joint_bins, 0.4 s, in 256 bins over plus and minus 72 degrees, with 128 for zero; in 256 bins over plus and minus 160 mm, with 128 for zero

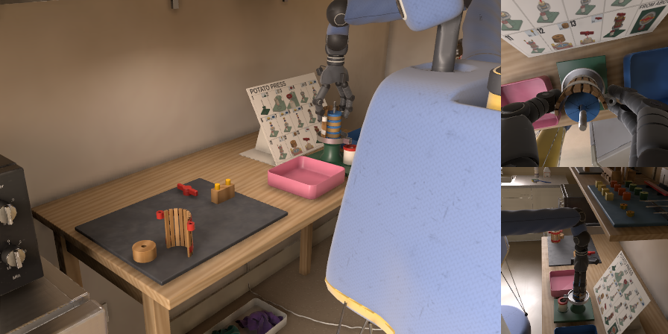R joints 143 55 -140 109 -78 24 -128, 683 -477 182, 1 0 -100, -14 -99 0, 81, tips 0 -52 176, 15 50 178, -15 53 178. Torso joints 559. Base. Camera -376 844 645, 70 -61 -37, -66 -75 0

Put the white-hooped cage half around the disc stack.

128 128 128 128 128 128 128 111 128 128 128 128 128 128 128 128 128 128 128 128 128
